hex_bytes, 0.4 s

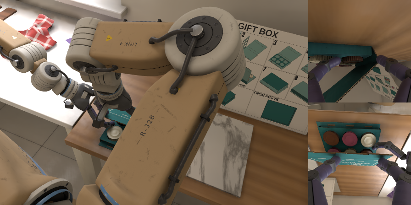R -57 570 431, 10 97 23, -93 0 37, 73, tips 0 -45 146, 0 44 147. L -89 678 528, 77 63 -1, 3 -2 100, 66, tips 0 39 139, 0 -44 141. Base. Camera 710, 5 76 65, 100 -6 0

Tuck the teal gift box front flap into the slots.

8278058268088127FA6B78008008008008008007A087C7DA9867C392354C8008768558007D3850800800800
